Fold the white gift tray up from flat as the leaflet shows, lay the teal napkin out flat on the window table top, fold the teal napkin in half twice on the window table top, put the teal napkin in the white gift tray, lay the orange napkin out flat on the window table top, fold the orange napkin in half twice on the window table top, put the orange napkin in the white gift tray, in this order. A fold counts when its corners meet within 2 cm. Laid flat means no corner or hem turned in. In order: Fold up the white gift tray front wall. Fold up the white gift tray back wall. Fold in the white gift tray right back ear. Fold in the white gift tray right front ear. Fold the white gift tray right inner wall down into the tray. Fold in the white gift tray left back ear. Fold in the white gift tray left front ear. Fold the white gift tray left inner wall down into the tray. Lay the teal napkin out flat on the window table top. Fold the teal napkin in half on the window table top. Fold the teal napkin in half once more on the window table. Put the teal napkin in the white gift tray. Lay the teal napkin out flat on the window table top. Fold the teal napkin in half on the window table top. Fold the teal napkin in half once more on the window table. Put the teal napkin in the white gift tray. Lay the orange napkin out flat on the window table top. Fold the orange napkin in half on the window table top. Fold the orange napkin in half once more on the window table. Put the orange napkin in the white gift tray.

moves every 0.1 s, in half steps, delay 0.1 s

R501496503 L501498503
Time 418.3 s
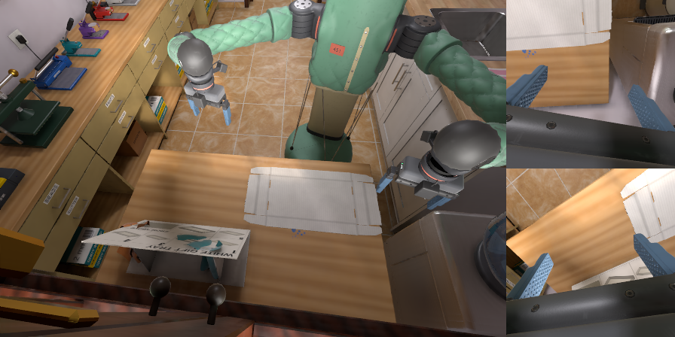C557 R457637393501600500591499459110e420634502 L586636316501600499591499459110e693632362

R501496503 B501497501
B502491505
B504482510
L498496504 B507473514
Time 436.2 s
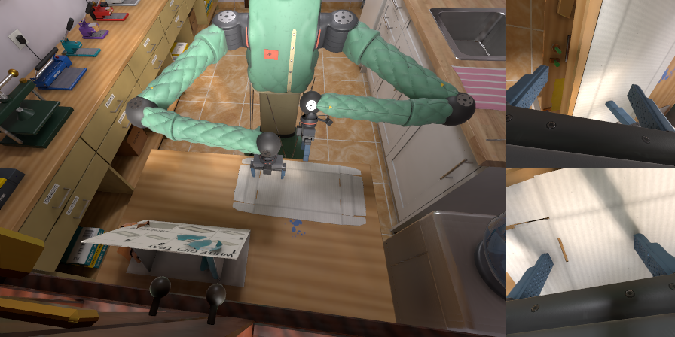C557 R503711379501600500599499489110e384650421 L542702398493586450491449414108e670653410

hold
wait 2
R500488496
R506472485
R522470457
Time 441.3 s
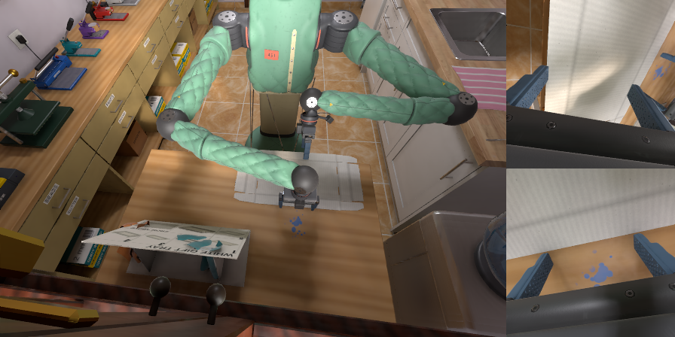C557 R529709341500600500599500488110e418648402 L542697397493586450491450414108e669650409

L496478490
L496482488
L497482486
L499484487
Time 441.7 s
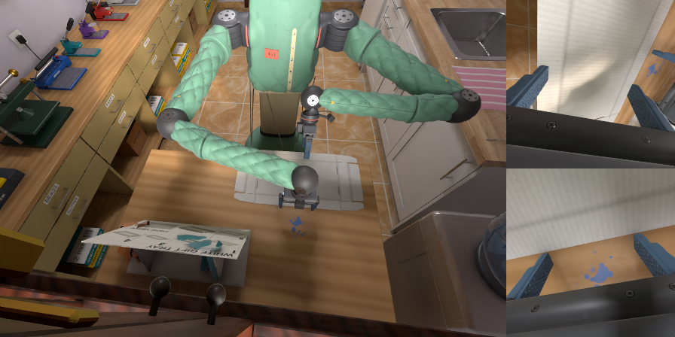C557 R529709341501600500599500488110e418648402 L541693394493586450491450414108e669647409

L497490490
L496492490
L496492490
L496494488
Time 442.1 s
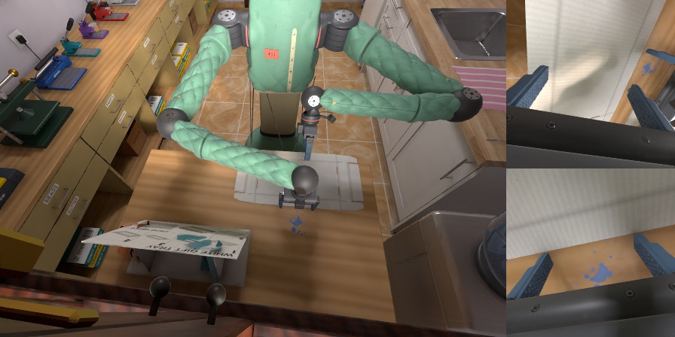C557 R529709341500600500599500489110e418648402 L541691391493586450491450414108e669645409

L496496488
L497498490
L497498490
L499498493
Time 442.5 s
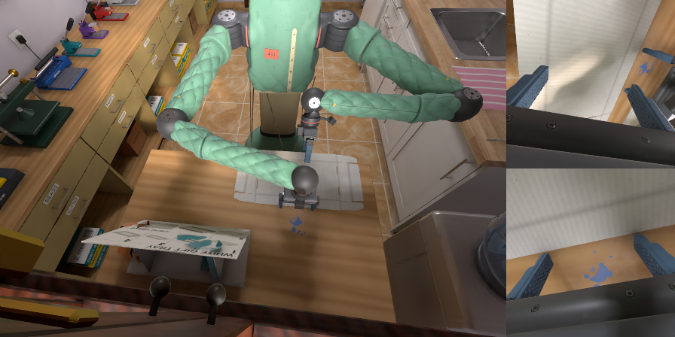C557 R529709341501600500599500488110e418648402 L541690388494586450491450414108e669645408

L497498497
hold
L497498501
hold
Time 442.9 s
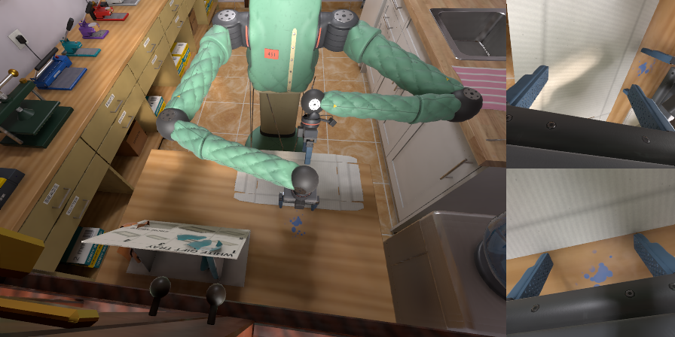C557 R529709341501600500599500489110e418648402 L541691387494586450491449414108e669645408

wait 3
R499498502 Le502496501
Re510500497 L497498503e502494501
Re512494498 Le502494501
Re512494498 Le501494503
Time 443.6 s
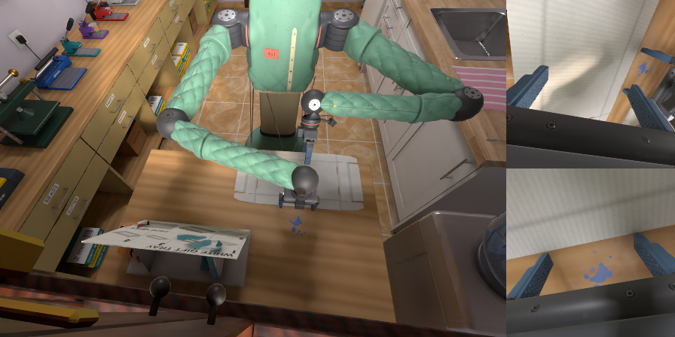C557 R529709341501600500599499489110e418647402 L541691387493586450491449414108e669644408

Re512494498 L499500502e502490505
Re511492500 L499500502e502488505
Re511490500 Le502486505
Re513488499 Le500486504
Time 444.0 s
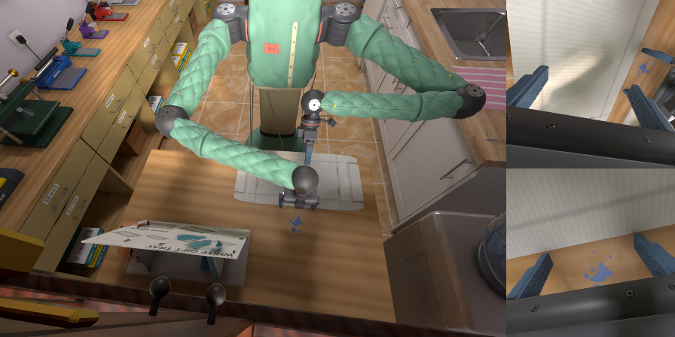C557 R529709341500600500599500489110e418644403 L541691387493586450491449414108e669641409

Re513486499 Le500484504
Re513486499 Le500484504
Re513488501 Le500484504
Re514488502 Le500482504
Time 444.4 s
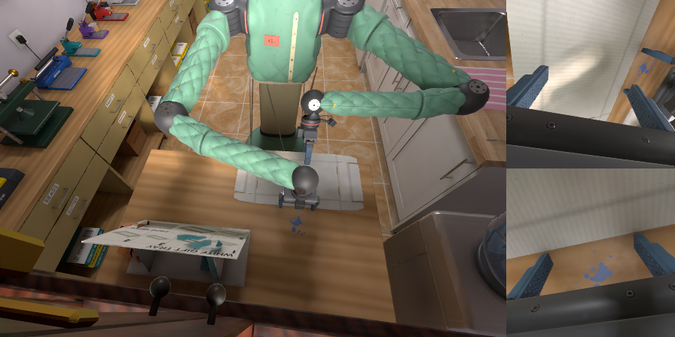C557 R529709341500600500599500488110e419639403 L541691387493586450491449414108e669637410

Re515484500 Le500480504
Re515486500 Le500482504
Re515488500 Le500484504
Re514490502 Le498486504
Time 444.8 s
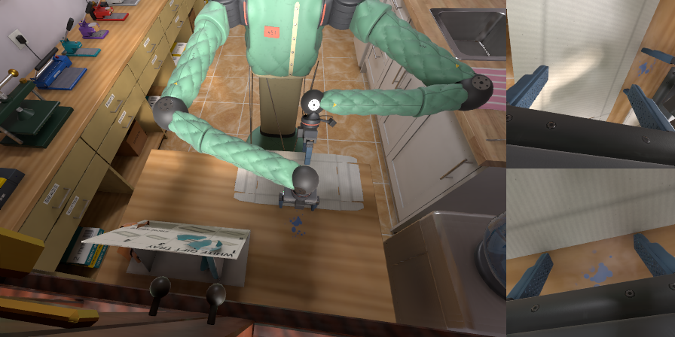C557 R529709341500600500599500488110e420635403 L541691387493586450491449414108e669633410

Re514492502 Le498486504
Re515494500 L497494503e498488504
R498496504
Re512498498 Le499494502
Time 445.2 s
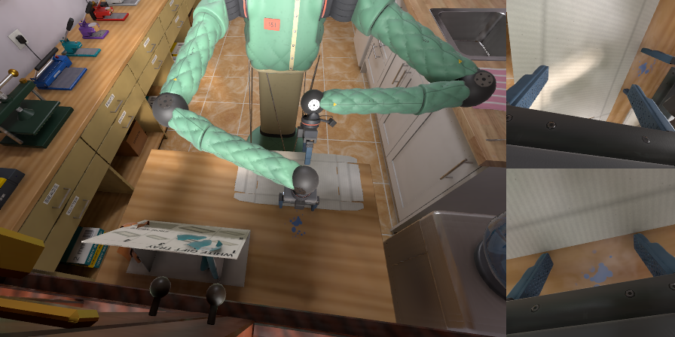C557 R529709341500600500599500489110e421632404 L541691387494586450491450414108e668629411

L499496502
hold
hold
hold
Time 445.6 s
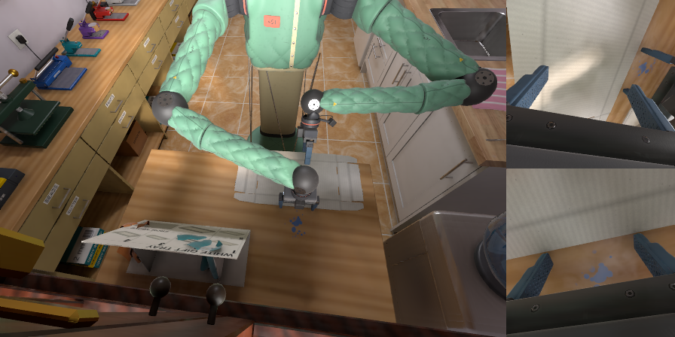C557 R529709341500600500599500489110e421630404 L541691387493586450491449414108e668629411

hold
hold
R492496519 L503502510
R483496536 L510510517
R474496554 L517518522
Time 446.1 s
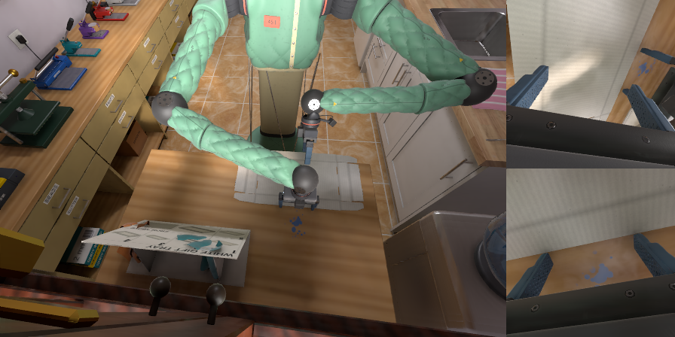C557 R529709343500600500599500488110e420630404 L541691387493586450491449414108e669629412

R466494568 L522524526
R466496575 L523526529
R466498575 L521524528
R464498572 L521524528
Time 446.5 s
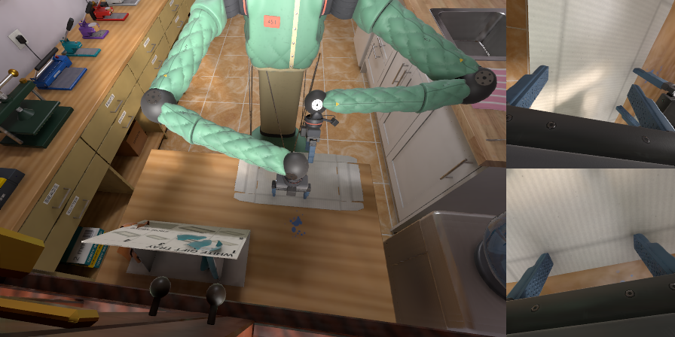C557 R523708356501600500599499489110e409630409 L545696392493586450491449414108e673631416

R464498572 L521524528
R465498570 L517518522e514502514
R465498570 L511514515
R472502553 L505510504
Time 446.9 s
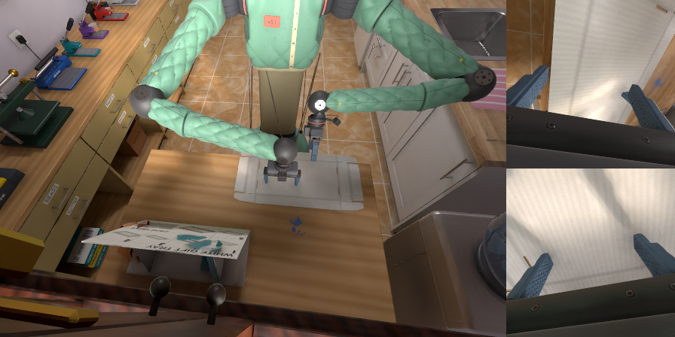C557 R515709371501600500599499488110e399631414 L550701398493586450491449414108e677633420

R482508534 L500512496
R491510516 L498516488
R498510506 L497520486
R499508502 L495520485
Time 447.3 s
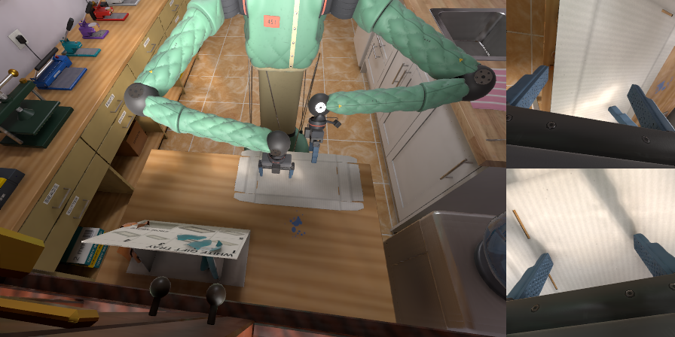C557 R511710378501600500599499488110e393632418 L551705397494586450491449414108e677634421

R498508504 L497520486
R497508503 L497514490
R497512503 L496510494
hold
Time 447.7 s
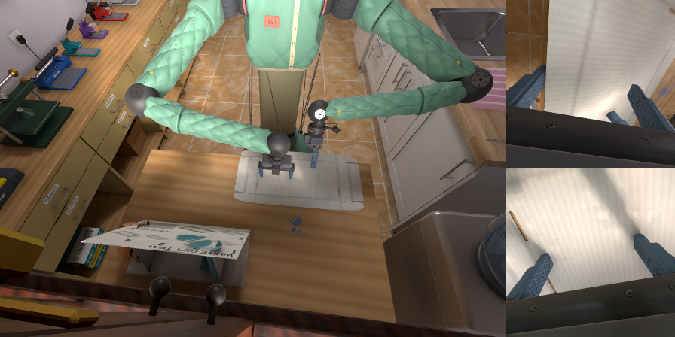C557 R511711378501600500599499488110e394632418 L550709393494586450491450414108e677636421

L498500499
hold
hold
L497490501
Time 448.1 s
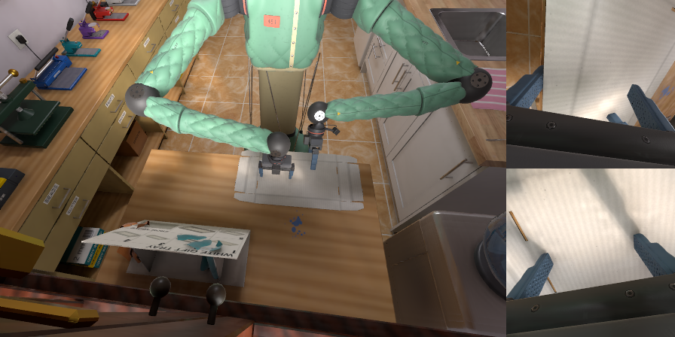C557 R511711378501600500599499488110e394633418 L550710393494586450491449414108e676636421

L498482499
L497478497
L498474495
L497472492
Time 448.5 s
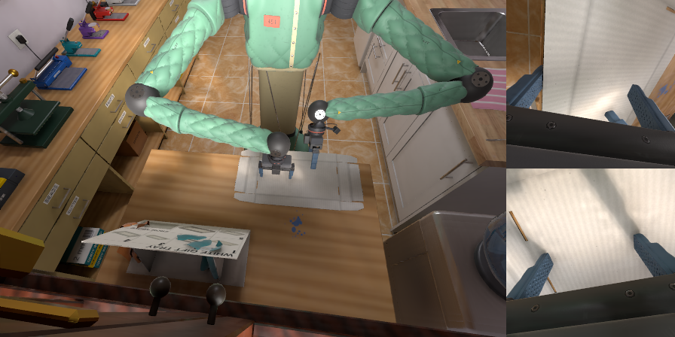C557 R511711378501600500599499488110e394633418 L550708392494586450490450414109e676636421

L497470490
L496468488e499478493
L496470488
L495474485
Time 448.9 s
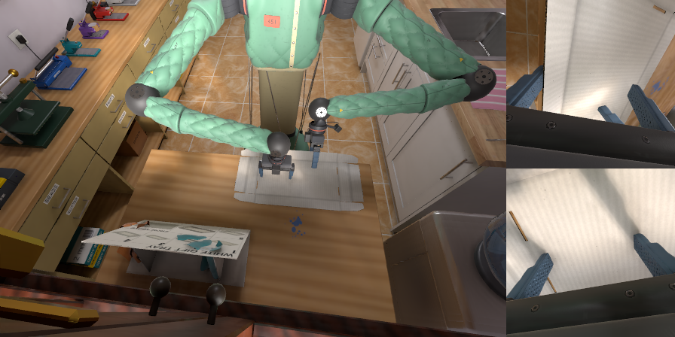C557 R511711378501600500599499488110e394632418 L550703391494586450490449414109e677633420

L496478483
L496480483
L496484488
L494486487
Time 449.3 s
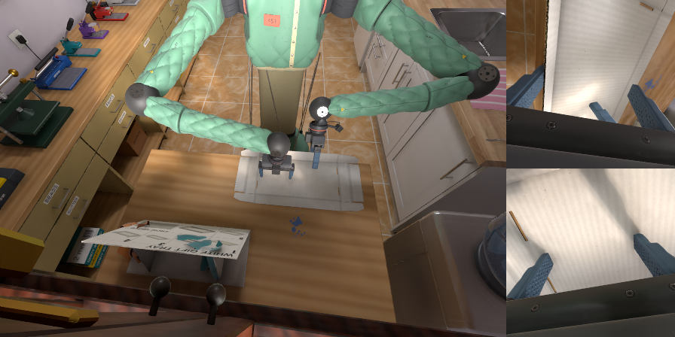C557 R511711378501600500599499488110e394632418 L550700387494586450490450414109e676630419

L495488485
L494488483
R497514507 L494490483
L493492484
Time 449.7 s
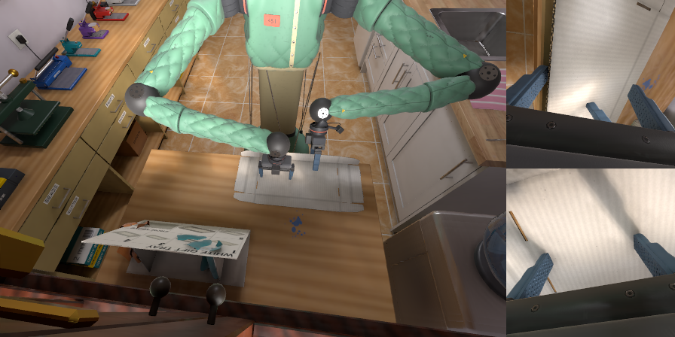C557 R511711378501600499599499487110e393632418 L549699385494587451490450414109e676629418

L494496487
L496498488
L497498490
hold
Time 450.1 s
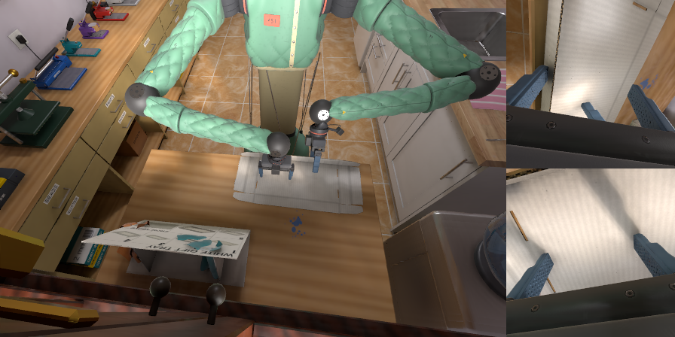C557 R511711378501600499599499487110e394632418 L549699382494587451490450414109e676629418

hold
hold
L498504504503500499500
L500508511509500499495
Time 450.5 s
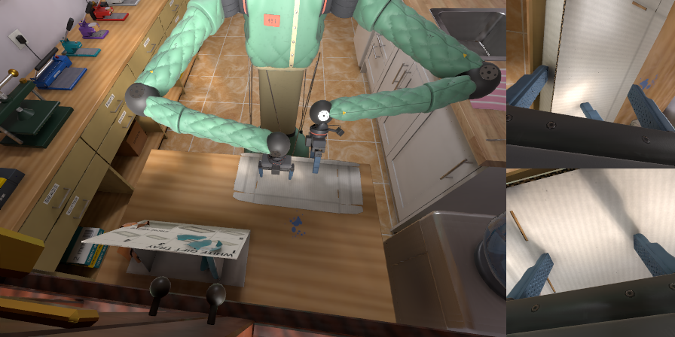C557 R511711378501600499599499487110e394632418 L549699382494587451490451414109e676629418

L500514517518498499500
L502520522523498496491
L501520524525500497500e491496490
L501520529527500498495
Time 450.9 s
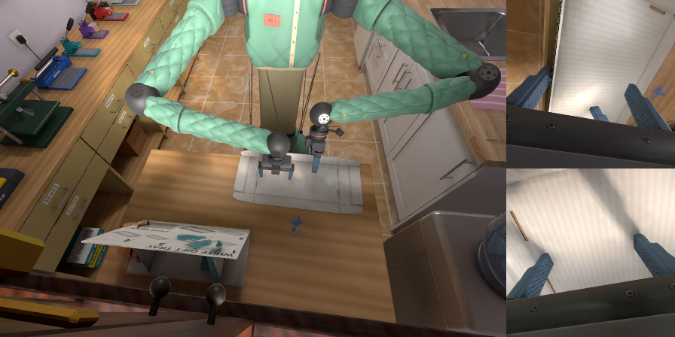C557 R511711378501600499599499487110e394632418 L549702385495593463490462408099e675629417

L501518529527500496500
L501518529527500496496
L501518529527500496500
L501516529527500496500
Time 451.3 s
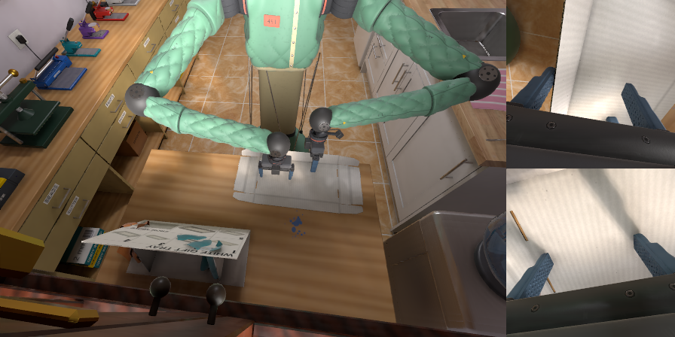C557 R511711378501600500599499487110e394632418 L550707391497598482489482402090e674629416

L501512524522500498500
L500506517515500500500
L499500508507500499500
L499498502503500499503
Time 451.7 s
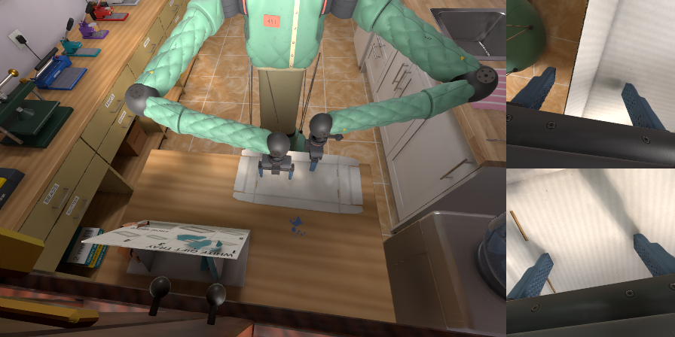C557 R511711378501600500599499487110e394632418 L550710396499600498489498401090e673630416

hold
hold
L498496504500500500495
hold
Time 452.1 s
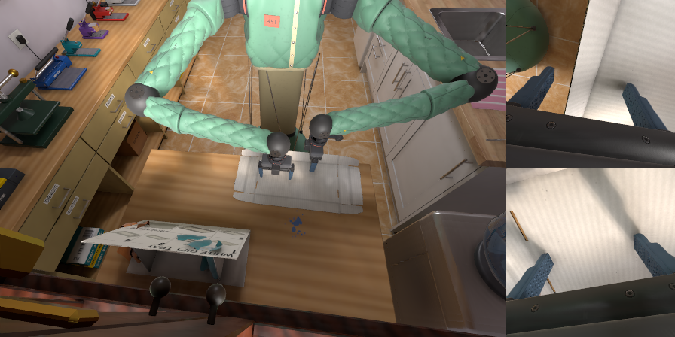C557 R511711378501600500599499487110e394632418 L551710396499600499489499401093e673630415

L497498501
hold
hold
L497490490
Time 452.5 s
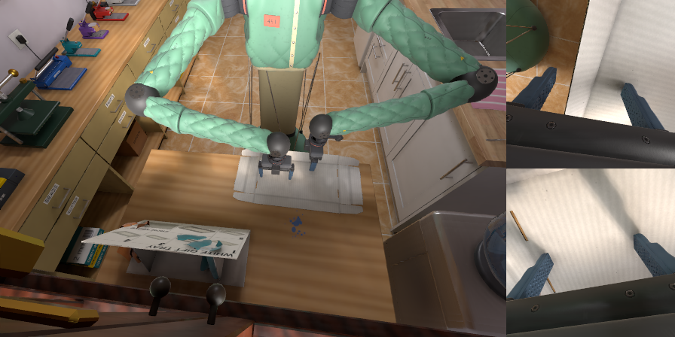C557 R511711378501600500599499487110e394632418 L550710396499600500489499401088e673630415

L497484481
L497480475
L496480477
L495480476
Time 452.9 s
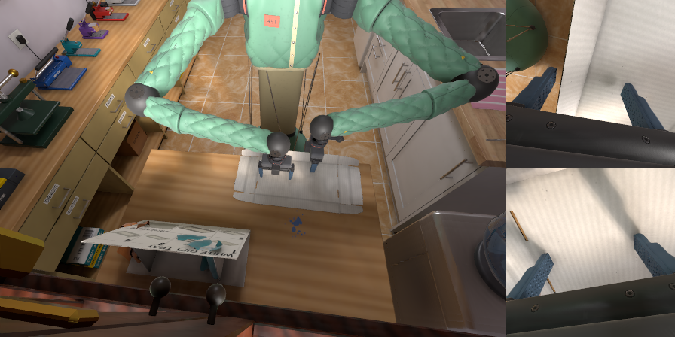C557 R511711378501600500599499487110e394632418 L550707392499600499489499401088e672629415

L495482474e488488487
L496486473
L496490473498500499500
L495494474
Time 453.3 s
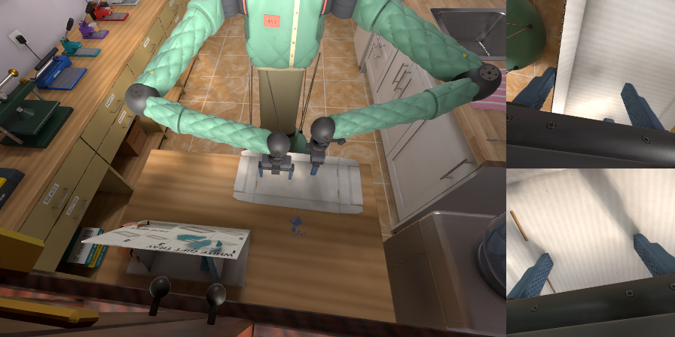C557 R511711378501600499599499487110e394632418 L549704386499600500489500401089e671626413

L495498476
L496502479
L495506481
L496510483
